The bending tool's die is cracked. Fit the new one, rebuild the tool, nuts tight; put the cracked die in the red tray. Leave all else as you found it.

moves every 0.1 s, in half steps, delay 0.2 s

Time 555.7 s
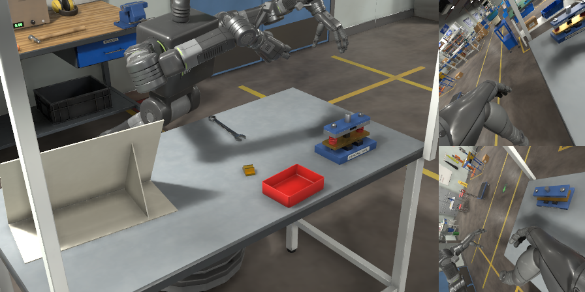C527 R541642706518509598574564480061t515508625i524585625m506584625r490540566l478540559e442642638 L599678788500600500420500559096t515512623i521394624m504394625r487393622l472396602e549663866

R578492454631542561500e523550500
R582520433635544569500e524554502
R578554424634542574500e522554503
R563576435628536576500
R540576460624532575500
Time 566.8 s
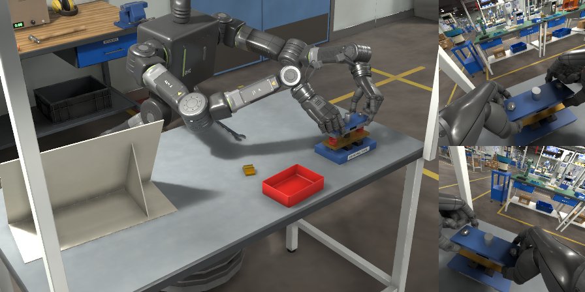C527 R580698651534592521560496420028t515518624i515578625m506544569r490539562l478540556e474679653 L606699669470592475440503580029t515483624i515422625m506456569r491460561l478460555e562675763

R494494505500482500500m500500497r500501498l500501498 L478496521500484500500t502496499m500500497r500499497l500499498
R493494508499482498500t499504500i501491500m500501498l501501498 L477498522500482500500t502496500i502522497m500499498r500499498l501499498
R493494508499482498500t499505499i501490499 L475498524500482500500t501491499i503533494l501500499
R493496508500482500500t500508499i501489499m500501499r499501499 L471496522501484502500t501481495i504534493r499498499
R493498508500482500500t500505499i501491499 L470496520500484503500t501485496i504530494m500499499l501500499
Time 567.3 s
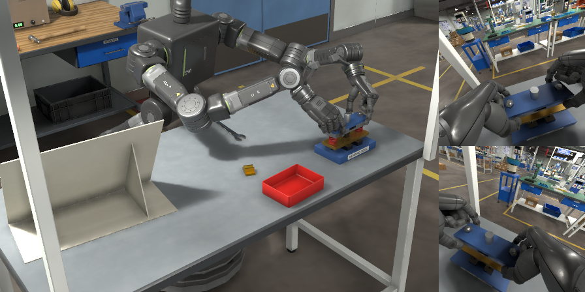C527 R580698651531592525569496428028t515518624i515578625m506544564r491540558l477541552e473679652 L603699671475592471431504572026t516477623i514416626m506456564r490459557l477458552e564681770

R488500514500484500500t500503500i501492500m500499501r499502500 L464494522498484501500t501493498i504525496
R478500521500486500500t500501500i502493500m500499502l501499501 L458494527498488501500t501497500i504524497r500499499
R472500526501490502500i502493499m500499503r500500502l501499502 L454492529497492502500t500499500
R470496527t500502500i502488499m500500503r500499502l501499502 L456494525t500496499i504528497
R476496521t500506499i502481498e488502494 L466496518
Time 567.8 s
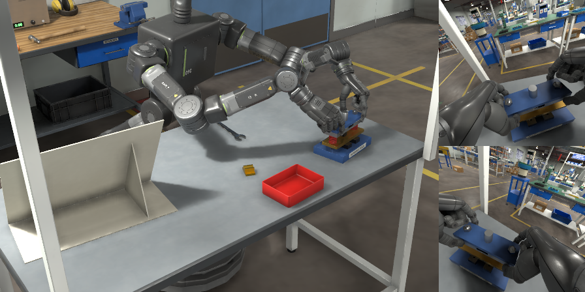C527 R578698653528592528578495438026t515522624i514582626m506544564r490542558l478541552e470680650 L598699676479593469421503562022t516471622i512413625m506455563r490457556l478458551e565687776

R484496515t501512498i503475497m500500499r500501499l501500500 Lt500495499i504523497
Rt501511497i503475496m500500497r500501498l501501498 Lt501497500i504520498
R496500508502498499500t500508498i502479497r500501498 Lt501497500i503516498
Rt501504499i502483498m500501498r500501498l500501498 Lt501499500i502514498
Rt501502500i502484498 Lt501499500i502512499
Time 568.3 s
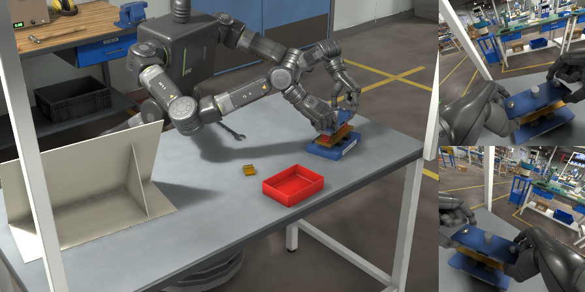C527 R573698656527592529579496439022t515525623i515581625m506544565r490542558l478541553e467680649 L593698680479592468420503560024t514476623i513419625m506455563r490457556l477458551e565690780

R494498509t501499500i502488499 L487500500t501502501i502509500m500501501r500500501l501500501
R483498518t501498501i501490500m500499501l501500501 L476500508t501503501i502508500m500501503r500501503l501501502
R469498528m500499502r500499502l501499502 L463500520t500502500m500501504r500501504l501501503
R458498537t501501500i502484499 L451498532t500499500i502513499m500501504r500501503l500501503
R451498542t501509498i503473497 L445496537t501492499i503524498
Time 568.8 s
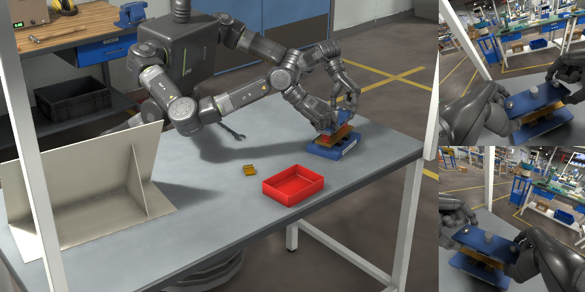C527 R573698656527592529580496440025t515524623i514584626m506545564r490543557l478542551e466681648 L592698680479592467420503560028t515479624i514417626m506456564r490457557l479459552e565690780

R453498543t501518495i504468494 L446498538500500500500t501482496i504533495m501500500l501500500
R455502544t501516496i504472495m500500499r499501499l500501499 L448498534t502479494i505535493m500499498r500500498l501499498
R457502543500496500500t501510498i503479496m500501498r499501498l500501498 L448502531t501487497i504527495m500500497e501512524
R457500543t502503500i503482498 L447510530t502494499i503523496m500500497r500499497l500499498
R455498544t501500500i502483498r500501498e477504492 L445512534t501499500i502520497m500500497l500499498
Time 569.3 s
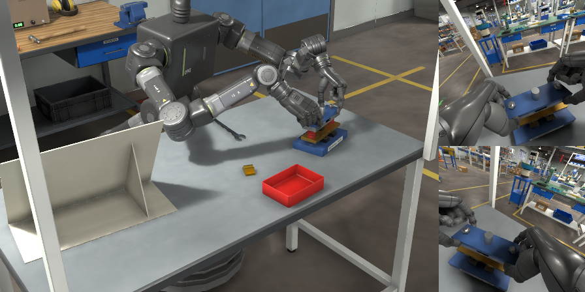C527 R563698664527592529579496439021t514527623i514581625m506544565r490542558l478541553e459684646 L582696689481592466420505559021t515473622i514418626m507456567r490458560l478459554e565695787

R455496544t501500500i502484499m500500499 L444512535t501500501i501518498m500499498r499499498
R457498543 L446510535t501502501i501516499
R462500539t500502500 L451510532502500503500
R475500526i503484499 L468508521i502515499
Rt500503500i503483499 L482508509t500499500
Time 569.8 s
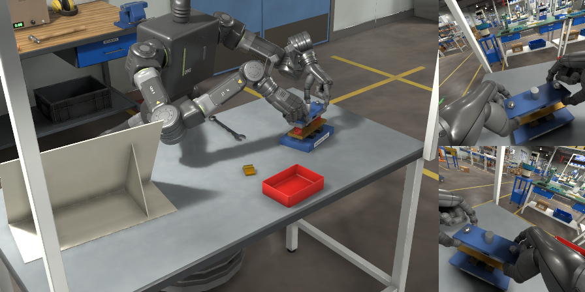C527 R552698672527592529580495440024t516524623i513582625m506545563r490543556l477542551e453685644 L572697696480592466420505560024t515476624i514418625m506455563r490457556l477458551e565698794

L490508503t500499500i501512499
Ri502483498 Li502516499m500500501r500500501l501501501
Rt501510498i503479497m500500501r499500500 Lt500492499i502521498m500500502
R500498507t500505499i501489499r499500500l501500500 L493508500t500494499i502519499m500501502r500500502l501501502
R507498502500500500500t501500500i500500501m500500499r501500500l500500501 L501508494501504502500t500503500i502509500m500501505r500501504l502501503
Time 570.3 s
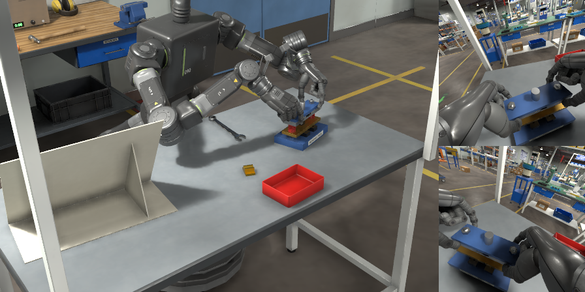C527 R550698674527592529580496440027t515522624i513583626m506545563r490543556l477541551e452686644 L569697699480592466419504559029t515480624i514416625m506455563r490458556l477458551e564699795

R508498501t500499500i500501500m500500499r501500500l501500500 L504510492t500514501i502497501m500500506r500501505l502502506
Rt501499500i501502500l501500500 Lt499516500i501492500m500500506r500501506l502501506
R503492498t500499500i500503500r499500500 L502498499i500490500m500500506r500501505
R499482496t501498500i500504500 L504482505i500495500r500501503
R494466492t500487500i500509500m500499504r500499502l500500501 L506466511i500499500
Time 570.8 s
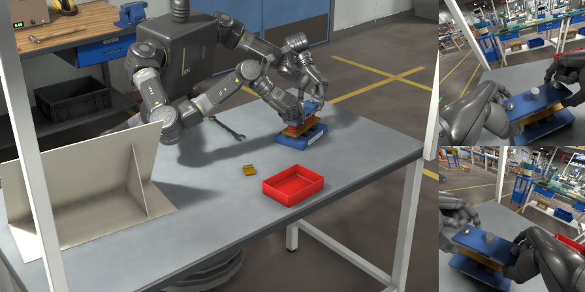C527 R551698674526592529580496441030t515519624i513584626m506545562r491543556l477541552e453686644 L569698698479592467420503560042t515491625i515413626m506456571r490459563l478461558e564699794

R490448487t501485500i501508500m500498507r500499505l501499504 L508452514
R489440486t500489500i501504500m500498508r500499505l501499504 L509442516
R488438487i501499500m500500506r499500504l501498505 L511438514
R487452490i501497500m500501504 L508450511
R492472496m500501503r500500502l501499503 L503470508
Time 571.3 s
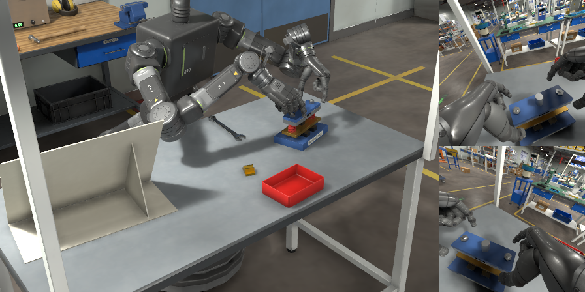C527 R550689672527592529580496440049t515504624i514593626m506543569r490542561l477540555e453682643 L571690700479592467420503560050t515497624i515409626m506456574r490460566l479461560e566694794

R497488500r500500502l501500502 L501488504
Rm500500501
Rr500499501
Rr500499501
R497498502
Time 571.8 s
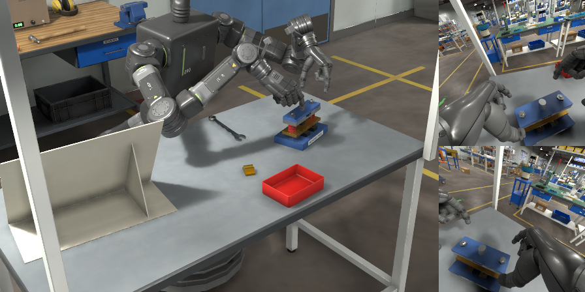C527 R548683670527592529580496440049t515503624i515590626m506544574r490542564l479539559e454678642 L573683701479592467420503560050t515497624i515409626m506456574r490460566l479461560e568691793

Rr500499501
hold
R498500501 L497498500
L499498498
hold
L498498501
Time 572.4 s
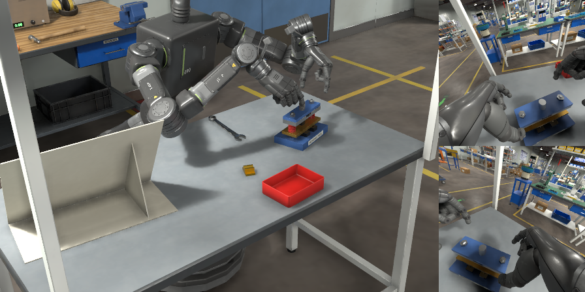C527 R548683671527592529580496440049t515503624i515590626m506544574r490540566l479539559e454678642 L573683701479592467420503560050t515497624i515409626m506456574r490460566l479461560e568691793

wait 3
Lt500501501i500498500
Lt500506501i500493500
Lt500511500i500489499
Lt500512498i500489498
hold
hold
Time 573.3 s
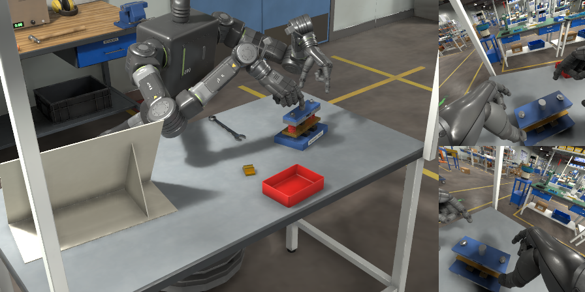C527 R548683670527592529580496440049t515503624i515590626m506544574r490540566l479539559e454678642 L573683701479592467420503560061t514504625i515401625m506456574r490460566l479461560e568691792

Lt501502500
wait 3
Rt500499501i500503500
Rt500494501i500508500
Rt500489500i500512499
Rt500488498i500511498
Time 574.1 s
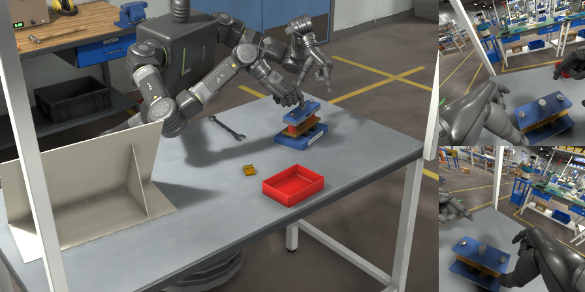C527 R548683671527592529580496440050t515502624i515591626m506544574r490540566l479539559e454678642 L573683701479592467420503560072t515512623i515395624m506456574r490460566l479461560e568691792

Rt500492498
hold
hold
hold
R505496506480472510500t500502501i500497501 L498498497503534490500t499493502i500502501
R512496513461444522500t500508501i500492501 L497498492504570479500t500487502i500508502
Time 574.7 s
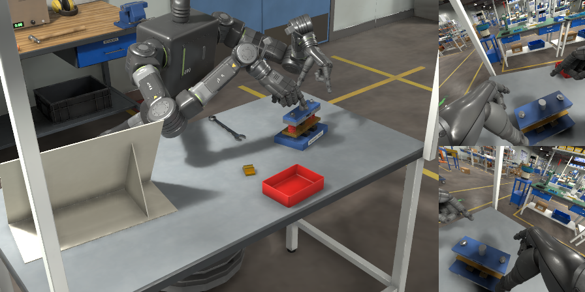C527 R548683671527592529580496440071t515488623i515605624m506544574r490540566l479539559e454678642 L573683701479592467420503560072t515512623i515395624m506456574r490460566l479461560e568691792

R517494520450430527500t500512501i500488501 L497498492504588475500t500485500i500511501
R514496519452434523500t500513501i500490500e544450512 L497498492505588476500t500490498i500512500
R507496512468454514500i500494497 L493496490505588476500t500492493i500511493
R500496503486480505500i500493489 L489496488504588475500t500490486i500512485
Rt500501497i501489482 L490498490504588475500t501490485i501511484
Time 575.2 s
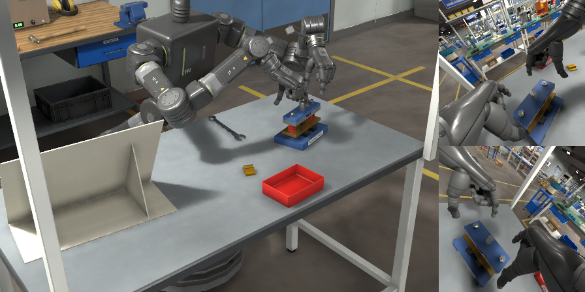C527 R550683672503600507598498480052t515500626i515591626m506544574r490540566l479539559e462670644 L572684700479596482463509592050t515496624i515407625m506456574r490460566l479461560e569687793

R497498500t500505493i501490486 L491496492505588474500t501490489i501510490
Rt500510485i501490493 L491496492505588474500t501488495i501510497
Rt500510484i501490498 L491496492505582476500i501507499
Rt501510489i501495500 L494498495502554486500t501498500i501505500
Rt501510495i500495500 L497498500500522493500t500501500i500504500
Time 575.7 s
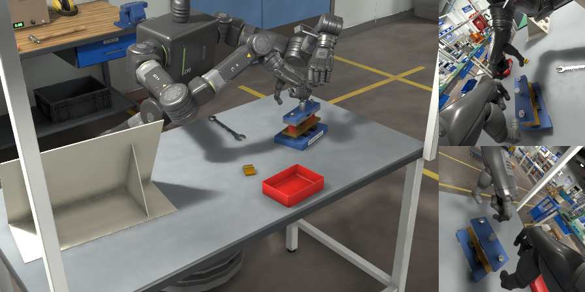C527 R551683672500600501599500488034t516511618i516575608m506544574r490540566l479539559e463668644 L571683698494600498540504592023t516480607i516427608m506456574r490460566l479461560e569678781

Rt501510499i500497500 Lt500501500i500503500
Rt500501499i501496498m500500499 L501498504500500500500t500497500
Rt500497500i500499500m500499500 L500498503t500500499
Rt501501500m500500501 Lt500498499i500503499m500500499r500500499l500500499
Rm500500501 Lt500498500i500501500m499500500r500500501l500501500
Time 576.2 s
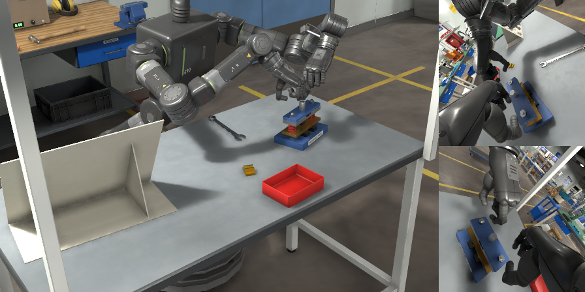C527 R551683672500600501599500488015t517525606i517567607m506544574r490540566l479539559e463668644 L571683697500600500561500579016t517476607i517433608m506456574r490460566l479461560e568675776

Rt501505500 Lt500499500i500501499r500500501
R498514501t500504498i501495498m500500499r500500499l500500499 L497514502t501499500i500499500
R500538500t500499500i500499500r500500499 L498536504
R500552500t499500500i500501500m500501500r500500501l500500501 L500552503t500499500m501500500l500499500
R497550500t500500501m500500501r500500501l500500501 L501550502
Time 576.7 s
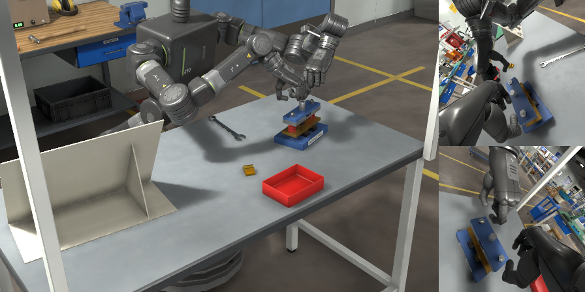C527 R551684672500600501599500488012t518527606i517566607m506543574r490540565l479539559e462669644 L570684697500600500561500579014t517474606i518434607m506456574r490460566l479462560e568675777

R497542500 L500542503
R497532500500500500500 L498532504
R498520501 L498518504
L498506501
hold
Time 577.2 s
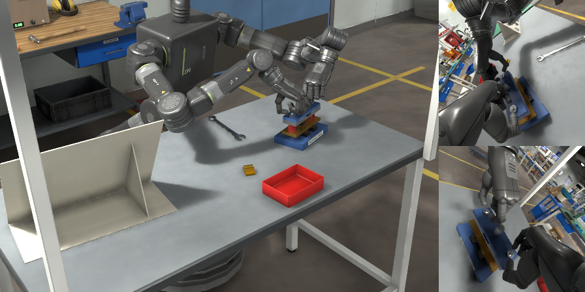C527 R551695672500600501599500488012t517527607i517567607m506543575r490540566l478539560e460675644 L571696697500600500561500579013t517473606i518434607m507456574r490460566l478461560e567682779

Rl501500500
hold
Rt500504500i500497501 Lt500496500i500504500
Rt500505500i500496501 L498500501t500495500i500505500
R500496503500488500500i500495500 L498500501502488499500
R501498504498452501500i500495500e490480490 L498500501502452499500i500505500
R501498504500416500500t500501500i501495500e486460485 L500498503500416497500t500498500
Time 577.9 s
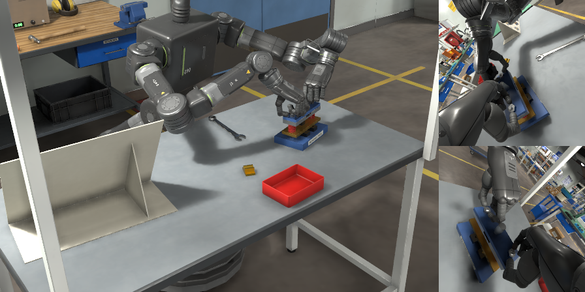C527 R551697672500600501599500488008t517530607i518564608m506543574r490540566l479539560e460676644 L571697697500600500561500580008t517470606i518436608m507456574r490460566l478461560e567683780

R500498503500400500500t500502500i500501500 L499498506499398498500i500503500
R501500504502396499500t500503499i500501499 L499498506497396500500t501496500i500501499
R501500504500392500500t500500499i501496498 L499500506498394501500t501498499i501504498r500500499
R502498503500386500500t501506497i502489496m500500497r500500498l500500498 L499500506500388500500t502493496i502510495m500500497r500500497l501500498
R502498503500382500500t501512494i503484493r500500497 L498500504500382500500t502489494i503515492
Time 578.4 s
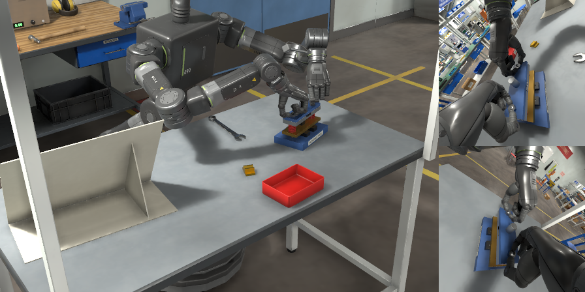C527 R551696672499600500586501551005t518533607i518563608m506543575r490540566l479539560e460671643 L571697698501600500499500600006t517468607i518439609m507456574r490460566l478461560e568688788

R498498504500376500500t501513493i503484491m500500497r500500497l501500497 L496500505500378500500t501490495i502513493m500500497r500500497l501500497
R496498505500388500500t500512494i502486492m500500497r500500497e595448569 L495498504500388500500t501490495i502512494m500500497r500500497
R496498505500418500500t500511495i500487493m500500497r500500497l501501497 L495498504500418500500t501491496i502511494m500500497r500500497l500500498e489480448
R497498502500448500500t501510495m500500497r500500497 L495498504500446500500m500500497r500500497l500500498e498472471
R497498502499462498500t501509496i500489494m500500497r500500497l500500498 L497498502502462499500t501492496i502510495m500500497r500500497l500500498e507462482
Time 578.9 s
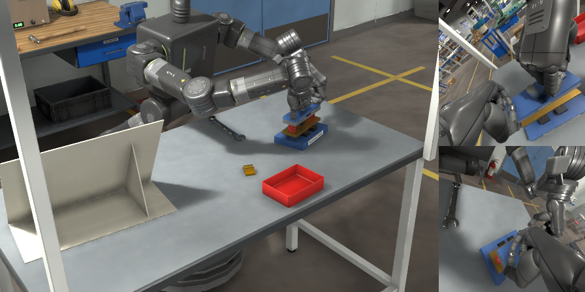C527 R553696673499600500503500600003t518533606i521560608m506543571r490540562l479539557e481666656 L571697699500600500416500554005t518467606i518440608m507456570r491460562l479460556e565688779

R498498501499464498500t501509496i502490494m500500497r500501497l500500498 L496500501502464499500m500500497l500499498e513444488
R498500504498462501500t500508496m500500497l500500498e533472540 L496500501500464500500m500500497r499499498l500499498e515426494
R498500504498464501500i501491495m500500497r500501498l500501498e533456543 L497500502501464502500t501493497m500500497l500499498e514422492
R497500502500472500500t500507497m500501498r500501498e525458536 L497500502501472502500m500499498r500499498l500499498e507440492
R498500501499486498500m500501498l500501499 Lr500499499
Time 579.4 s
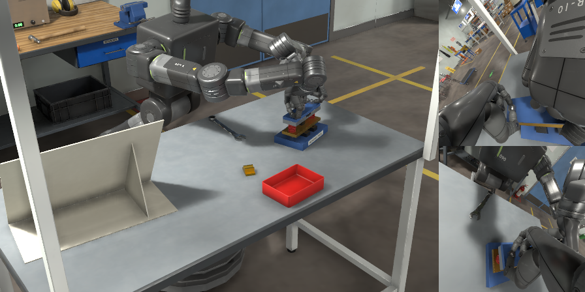C527 R553696673499600500464500593004t518533606i518560608m506543566r490541558l479540553e490659666 L571697699501600500401501517005t517467606i518440608m507456565r490460558l479460553e567677774

Rm500501499r499501499l500501499 L498500501500496500500t500493497m500499499r500499499l500499499
Rr499502499
R498500501500500500500
Li502509495r500498499
hold
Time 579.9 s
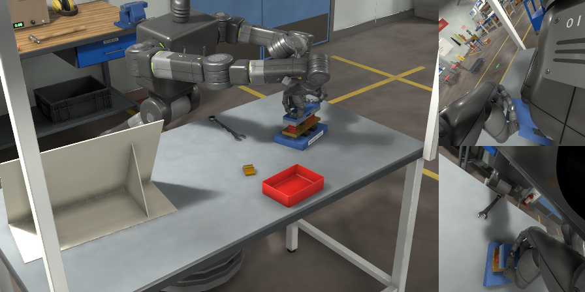C527 R553696673499600500453500588005t518533606i518560608m506545563r490542556l478542551e493654670 L571697699500600500400500503005t518467606i518440608m507455563r490458556l478458551e568669773

Rt500505498i501493497 Lt500495498i501507497r500499500
R498500501500504500500t500502499i501498499 L498498501500504500500t500498499i500503499r500501500
R498498501500508500500t500499500i500501500 L498498501500510500500t500501500i499500500e506490511
R498498501500512500500t500498500i500501500 L498498501500514500500t500502500i499499500r500501500e509482516
R496498501500520500500t500497500i500502500 L498498501500520500500t500503501i499498500e512476523
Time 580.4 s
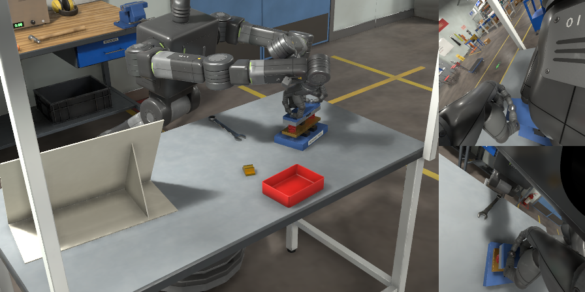C527 R553696673499600500453500588005t519533606i518560609m506545563r490543556l478542551e493654670 L571697699500600501400500504005t518467606i519440608m507455563r490457556l478458551e568669773

R497500500500554500500t500497500i500502500 L500498500498554501500t500503501i500497500e523470553
R498498497500590500500t499496500i499506499m500500502r500499501l500499501 L500498500498590501500t500504500i500494500m500501502r500501502l500501501
R498498497500612500500m500499506r500499502e394508402 L500498503500612500500t500502499i500494500m500501505r500501504
R497498500502616499500i499505500m500500506r500498506l501498505 L498498501500614500500i499495500m500500506l501502505
R497498500500614497500m500500506r500499504l501499504 L500496500498614501500m500500506r500501506l501501503
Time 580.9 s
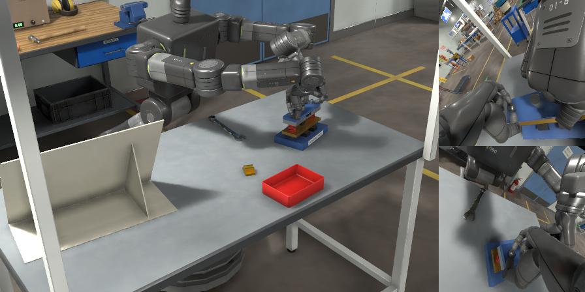C527 R553697673499600499488501599011t518528606i518564608m506545563r490543556l478541551e483655658 L571697699500600501409500541011t518472607i518436608m507455563r490459557l478458551e572663783

R496498498500612497500i500500501m500500505r500499507e406480448 L502496499498612501500m499500506l501502504
R497498500500604497500m500499504l500499504e425456467 L503496498497604500500m499501505r500500505l500501504
R498500501502596499500r500499503 L502498496497596500500i500501500r500500502l500500502
R498498501502590499500m500500501r500500502l501499502e464440495 L500498497498590501500i500502500r499500502l500500502
R496498501500586500500m500500501r500500501l501500501 L499498498498586501500i500502500
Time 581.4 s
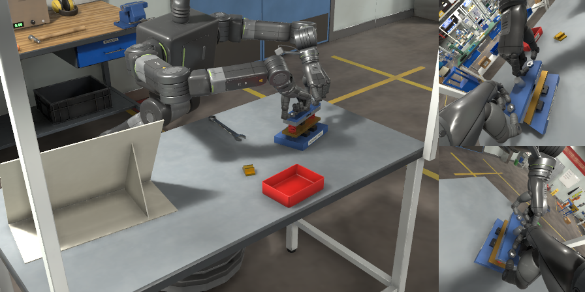C527 R552696672499600500575501566013t518527606i517567608m506544573r490540564l478539557e459651642 L571697698501600501481499598014t518473606i517431608m506456573r491460564l479461557e575666798

R496498501500584500500i499500500 L499498498498584501500
R496500501500586500500e511464514 L499498498498586501500i500501500l500500501
R496498501500590500500e527496512 L498496497500588500500
R497498502500592500500 L496498498500592500500
R497498502500602500500 L495498496500602497500e466468395
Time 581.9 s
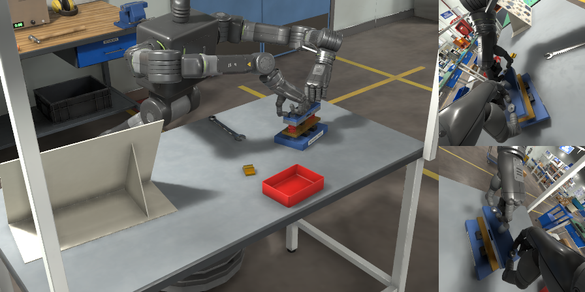C527 R551697672499600501600501497013t518527606i517567607m506543574r490540566l479539559e455637643 L571697697500600500554500584013t518472606i517433608m506457574r490460566l479461559e573669789

R497496502499606498500 L494498499500606497500
R497496502499582498500 L497496502500582500500
R497496502498552501500 L497496502500550500500
R497498502500534503500i500499500 L498496504502534499500
R498498504498530501500 L497498502500530497500
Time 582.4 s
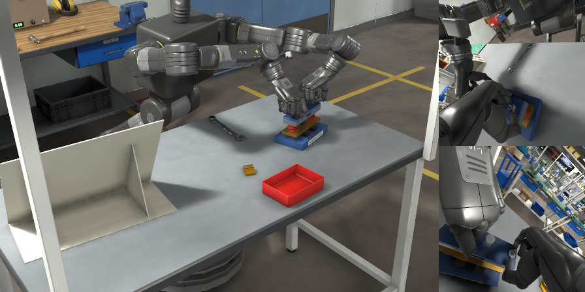C527 R550696673501600501566500425013t518527606i517567608m506543574r490540566l479539559e467635650 L570697697499600499598501518013t518472606i517433608m506457574r490460566l478461560e565663766

R500498503500530500500 L497500502500530497500e474478462
R498498504500530500500 L497500502502530499500e472468463
R498498504500530500500 L495498504502530499500e472456463
R498498501500526500500 L497498502502524499500e470458467
L500496503499514498500
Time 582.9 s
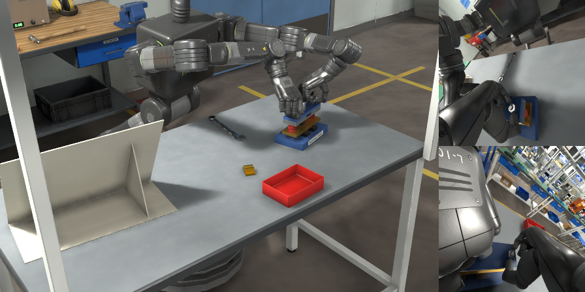C527 R550696673501600501542500409013t518527606i517566608m506543574r490540566l479539559e473634655 L570697697500600500600500490013t518472606i517433608m506457574r490460566l478461560e559657757

hold
hold
hold
hold
hold
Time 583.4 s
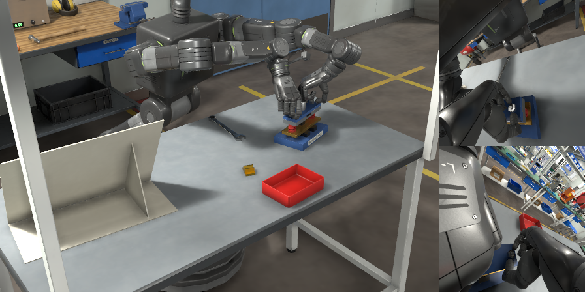C527 R550696673501600501532500405013t518527606i517566608m506543574r490540566l479539559e476634656 L570697697500600500598500479013t518472606i517433608m506457574r490460566l478461560e556652754

hold
L496498505
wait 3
R497500502t500504500i501496500 Lt500497501i501504500
R498500504500494500500i501495500 L498500504500492500500t500496501i501505500
R500500503500458500500t500504500i501495500 L498500504500456500500t500496500i501505500
R500498500500416500500t500503500i500495500e441506455 L500500503500416500500i500505500e565500599
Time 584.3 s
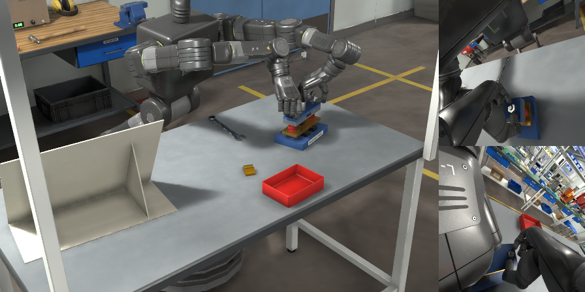C527 R550696673501600501532500405011t518528606i518565608m506543574r490540566l479539559e476634656 L570697697500600500598500479012t518472606i517434608m506457574r490460566l478461560e556652754

R498498501500390500500i499500500 L501498504500390500500t500501500i499500500
R500498503500384500500t500499500i500498499 L500498503498384501500t500497498i500504498m500500499r500500498l501500499e559490631
R500500503500390500500t500505497i502492495m500500498r500500498l500501499e430524457 L501500504498390501500t501490495i502510494m500500497r500500497l501500497
R501498502502402499500t501511495i503486493m500500497r500500497l501500497e448518471 L501498504498400501500t502486493i503514492
R501498504502408499500t501513494i503485492m500500497r500500497l501500497 L501498504497406500500t502488494m500500497r500500497l501500497
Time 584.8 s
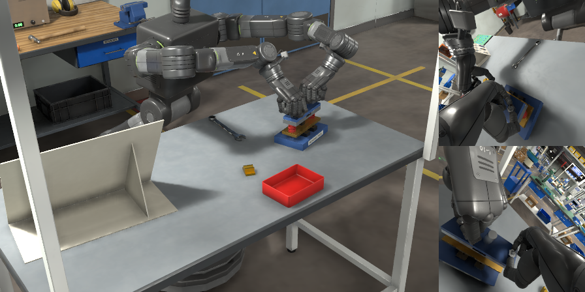C527 R550696673500600501585501447006t518532606i518562608m506543574r490540566l479539559e462637646 L570697697501600501589499546007t517469606i518439608m506457574r490460566l479461559e570651777

R501498504502412499500i503485492m500500497r500500497l501500497 L499498506497412500500t502487494i503515493m500500497r500500497e504456565
R498498504502412499500m500500497r500500497 L498498507497412500500t501488494m501500497r500500497l500500498e493436548
R498500504502418499500i497487493m500500497r500500497l500500498e510536497 L495500506500418500500i498512493m501500497r500500497l500500498e483422528
R498500507502422499500t505510495i492489494m500500497r500500497l500500498 L495500506500422500500t503490495i493509494m500500497l500499498e476418508
R501500504500426500500t506509496i495488494m500500497l500500498 L498500504500426500500i494509495m500500497r500499497l500499498e467414490
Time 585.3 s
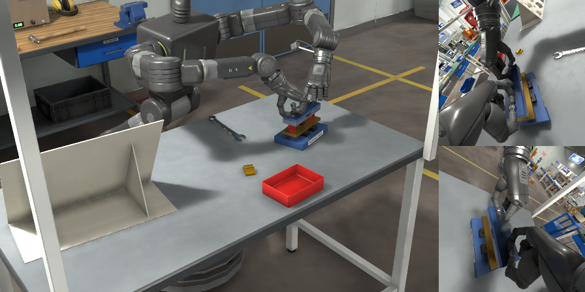C527 R551696672499600500597501524001t515534606i529558607m506543569r490540562l480539555e454644641 L571697698500600500528500596002t517467606i528443607m506457569r490460561l479461555e573640797

R501502502501428502500t505508496i501489494m500500497r500501497l500501498 L502500506499428498500t503493497i498510495m500500497l500499498
R500502503501428502500t503507496i501490495m500500497 L500500507500428500500t502494497i500510495m500499498r500499498e466438471
R499502506501428502500t502506496i501491495m500501498l500501499 L500502507502428499500t501495497i502509495m500499498l500499499e482474473
R499502506500426500500t501506497m500501498r500501499l500501499 L500502507502426499500m500499499r500499499e496502471
R499502506500412500500m500501499 L498502507502410499500t500495498l500499499
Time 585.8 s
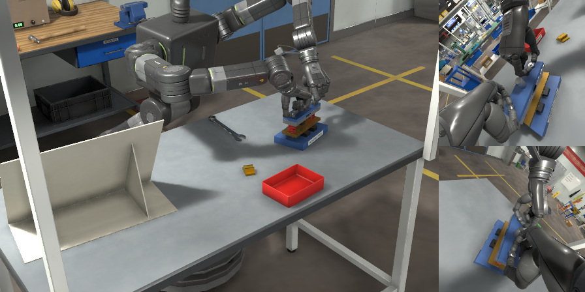C527 R552696672499600500562500578004t519533606i518561609m506544565r490541558l479540552e463652644 L570697698500600500464500593004t519466606i518439608m507456564r490459558l479460552e565620795

R499502506498394501500r500501499l500501499 L498502507502392499500r500499499
R499502506500384503500e619494605 L496502505502384499500t500494498i501511495r500499499
R498502504500386503500 L495502506500386497500r500498499e467506407
R496500505500422503500 L495502506500422497500t500493497e485520436
R496500505500466503500t500507497i502490496r499501499 L495502506502466499500
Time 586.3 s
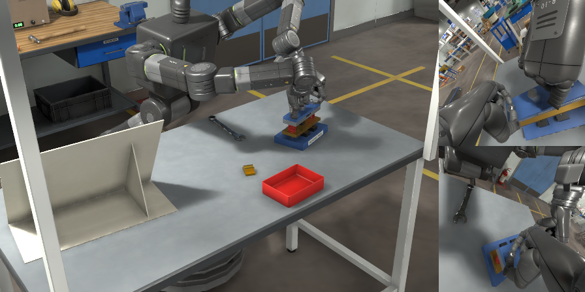C527 R553696673500600500486500599005t519533606i518560608m506545563r490542556l478541551e484655658 L570697698499600500407499538004t519467606i519439608m507455563r490458556l478459551e559617781

hold
hold
R497500502498504501500t500506497i501492496 L496502505503504500500t499495498i502509496
R497500502498508501500t500502499i500497499 L496502505503508500500t500498499i501504498e513516508
R497500502500514500500t500499500i500501500 L496502505500512500500t500501500i500499500
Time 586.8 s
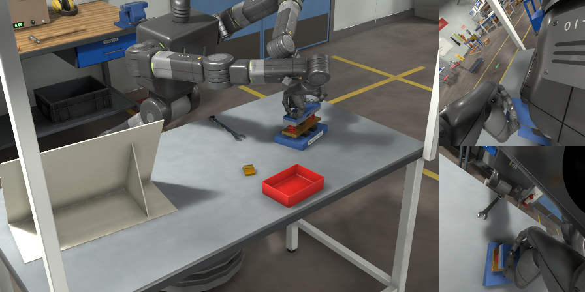C527 R553696674499600500452500588005t520533606i518560608m506545563r489543556l478542550e493653670 L570697698500600500400500504004t520466606i518439608m507455563r490457556l478459551e557620773

R498500504500522500500 L498502504500520500500e521520522
R497502502498554501500t500497500i500502500 L500500503500554500500t500503501i500498500
R497500500498590501500t500497500i500503500 L501500502500590500500t500503501i500498500e538518577
R496500498500610500500t500495500i499506500m500500501r500499501l500500501 L500500500500610500500t500505501i499496500
R496500498502612499500t499496500i499506500m500499505r500498504l500499503e397500417 L499498498500610500500t500503500i499496501
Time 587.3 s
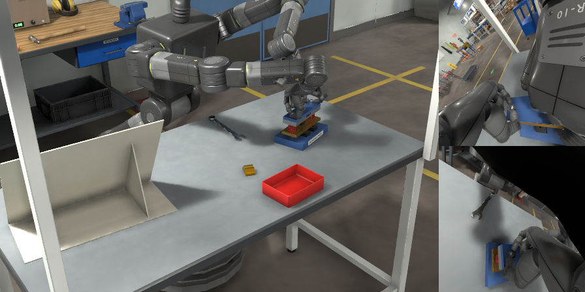C527 R553697674499600499470501595007t519531606i518561608m506545563r489543556l478542550e488654663 L570697699500600500403500522007t520468606i518437608m507455563r490457556l478459551e562623779

R497498500502600499500t498498501i498505501m500498507l501497504 L500500500500600500500t500501499i499497500
R497498500502588499500t498501501i499504501m500499507r500499506l500499504 L503500500497588500500i499497501e522536549
R497498500502582499500m500500506l500500502 L502500499498582501500
R498500501502582499500i500501500r500500505l501500505e446462478 L502500499498580501500m500500501r500500501
R498502501500580500500i500499500 L502500499500580500500e524584509
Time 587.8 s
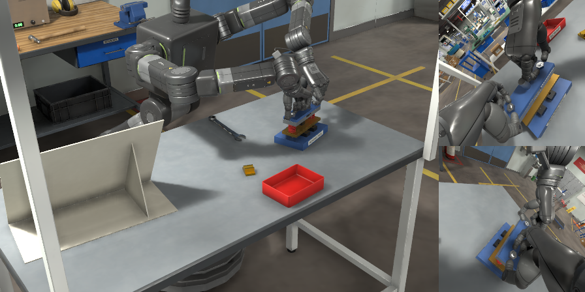C527 R552696672499600500555501584013t518526607i517567608m506543570r490541561l478539555e465653645 L571697698500600501456499590013t520472606i517433608m507455563r490457556l478458551e570630797

R497498500500580500500m500500501 L500500500500580500500
R497498500500580500500t500502499i500499500e479438506 L498500501500580500500i500500501
R496498501500580500500t500504498i500497499m500500497r500500497l500500498 L497500500500580500500i500501500
R496498501500582500500 L494502499500582500500
R496498501500586500500t500498501i500500501m500500501r500500501l500500501 L494502499500586500500
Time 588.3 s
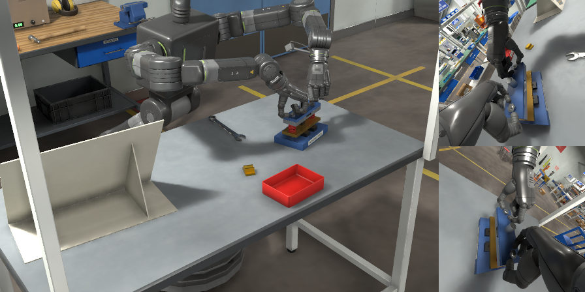C527 R551697672499600501596501529012t517528606i517567607m506543574r490541566l479539559e454641642 L571697698500600500523500597014t520472606i517432608m507455564r490457556l478458551e574646798

R498496501500590500500l500500502 L497500500500592500500
R497496502500600500500i499502501 L493500498502602499500
R497498502499610498500 L493500498503610498500
R497498502497612500500i500502501e581538531 L493500500503612498500e436492363
R497498502498612501500i500501501 L492500503503612498500
